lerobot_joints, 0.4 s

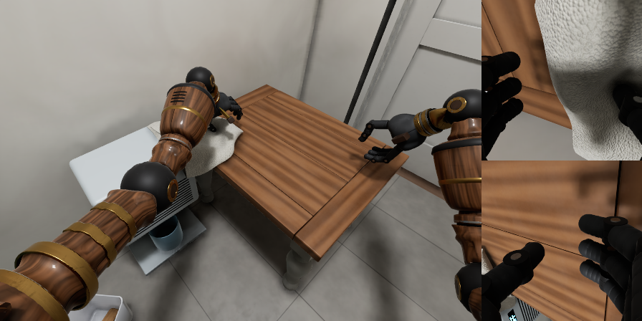R joints 35 30 89 54 -97 143, 667 -341 548, 41 40 -82, -58 -58 -58, 29, tips 0 -24 145, 23 23 146, 0 22 146, -23 23 146. L joints 61 -8 39 5 -73 -49, 841 96 495, 45 -21 -87, -47 77 -43, 79, tips 0 54 144, 23 -43 147, 0 -43 146, -23 -42 147. Torso joints 291. Head 3 46. Camera 130 4 1016, 70 3 -72, 5 -100 0
{"right_j1.pos": 35.3, "right_j2.pos": 30.0, "right_j3.pos": 88.8, "right_j4.pos": 53.9, "right_j5.pos": -97.3, "right_j6.pos": 143.3, "right_grip.pos": 23, "right_thumb_x.pos": 0.0, "right_thumb_y.pos": -24.3, "right_thumb_z.pos": 144.7, "right_index_x.pos": 23.0, "right_index_y.pos": 23.0, "right_index_z.pos": 146.3, "right_middle_x.pos": 0.0, "right_middle_y.pos": 22.5, "right_middle_z.pos": 146.5, "right_ring_x.pos": -23.0, "right_ring_y.pos": 23.0, "right_ring_z.pos": 146.4, "left_j1.pos": 61.5, "left_j2.pos": -8.3, "left_j3.pos": 39.4, "left_j4.pos": 5.3, "left_j5.pos": -72.7, "left_j6.pos": -48.7, "left_grip.pos": 63, "left_thumb_x.pos": 0.0, "left_thumb_y.pos": 54.5, "left_thumb_z.pos": 144.3, "left_index_x.pos": 23.0, "left_index_y.pos": -42.5, "left_index_z.pos": 146.5, "left_middle_x.pos": 0.0, "left_middle_y.pos": -42.6, "left_middle_z.pos": 146.3, "left_ring_x.pos": -23.0, "left_ring_y.pos": -42.5, "left_ring_z.pos": 146.8, "t1.pos": 290.5, "pan.pos": 2.8, "tilt.pos": 45.7}

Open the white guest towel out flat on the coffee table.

{"right_j1.pos": 35.3, "right_j2.pos": 30.1, "right_j3.pos": 88.7, "right_j4.pos": 53.9, "right_j5.pos": -97.2, "right_j6.pos": 143.3, "right_grip.pos": 23, "right_thumb_x.pos": 0.0, "right_thumb_y.pos": -24.7, "right_thumb_z.pos": 144.8, "right_index_x.pos": 23.0, "right_index_y.pos": 23.3, "right_index_z.pos": 146.4, "right_middle_x.pos": 0.0, "right_middle_y.pos": 22.8, "right_middle_z.pos": 146.6, "right_ring_x.pos": -23.0, "right_ring_y.pos": 23.3, "right_ring_z.pos": 146.5, "left_j1.pos": 62.5, "left_j2.pos": -11.4, "left_j3.pos": 33.9, "left_j4.pos": 4.6, "left_j5.pos": -61.0, "left_j6.pos": -46.5, "left_grip.pos": 56, "left_thumb_x.pos": 0.0, "left_thumb_y.pos": 44.7, "left_thumb_z.pos": 145.6, "left_index_x.pos": 23.0, "left_index_y.pos": -42.9, "left_index_z.pos": 146.6, "left_middle_x.pos": 0.0, "left_middle_y.pos": -42.9, "left_middle_z.pos": 146.3, "left_ring_x.pos": -23.0, "left_ring_y.pos": -42.9, "left_ring_z.pos": 146.8, "t1.pos": 290.2, "pan.pos": 2.9, "tilt.pos": 45.8}
